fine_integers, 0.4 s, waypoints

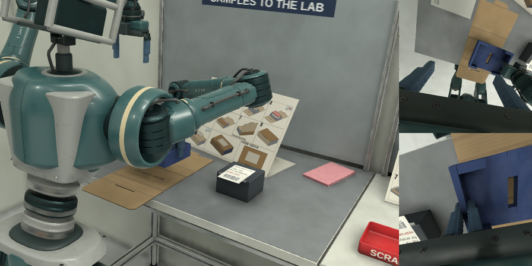R 428 -84 115, -1 0 -100, 12 99 0, 10. L 478 139 392, 0 0 -100, 0 -100 0, 110. Base. Camera -711 -726 665, 84 42 -34, 46 -88 6
42812,-8418,11503,-1907,-31295,49,959,47752,13887,39212,-31411,-6,-6,11000,0,0,0

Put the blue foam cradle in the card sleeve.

42727,-7421,6144,-1413,-31352,29,886,47741,13873,39220,-31416,-6,-5,11000,-24,-10,1
